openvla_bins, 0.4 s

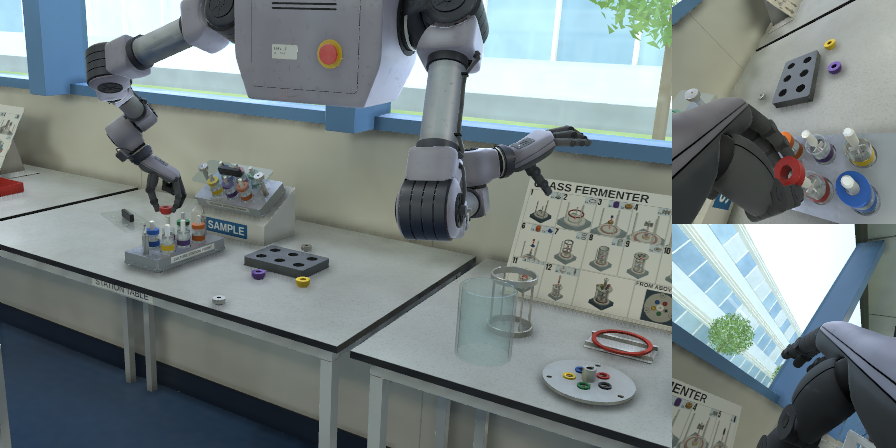R 461 -120 1481, 81 43 40, 50 -86 -8, 96, tips 15 -12 123, 26 105 124, 5 106 125, -16 106 122, -40 102 103. L -450 -45 1923, -2 96 27, -100 -1 -6, 26, tips 15 -25 124, 22 -67 125, 5 -66 125, -12 -43 56, -28 -40 51. Base. Camera 1425, 3 -96 -27

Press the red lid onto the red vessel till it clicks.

128 128 128 128 128 128 255 128 128 128 128 128 128 128 128 128 128 128 128 128 128 128 131 129 129 128 128 128 29 128 128 128 128 128 128 128 128 128 128 128 128 128 128 128 128 128 128
